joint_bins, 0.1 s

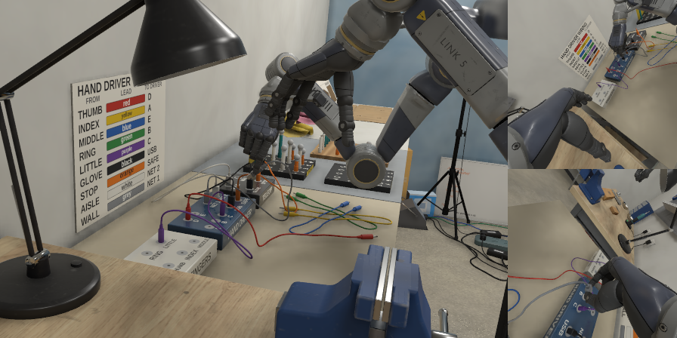R joints 20 35 -5 96 43 -111 -68, 499 -215 168, 18 -6 -98, 32 95 1, 3, tips 15 35 124, 15 62 125, 7 45 63, -10 43 56, -22 41 51. L joints 47 78 -49 99 86 -93 -9, 480 168 338, 5 2 -100, -59 81 -2, 96, tips 15 12 123, 21 -106 124, 4 -106 125, -13 -107 122, -28 -104 102. Torso joints 599. Base. Camera 690 929 500, -15 -95 -28, -99 14 6

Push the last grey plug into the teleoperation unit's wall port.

133 131 133 123 124 127 141 0 128 128 128 128 128 128 128 128 128 128 128 128 128 128 128 128 128 128 128 128 128 128 255 128 128 128 128 128 128 128 128 128 128 128 128 128 128 128 128 128 128 128
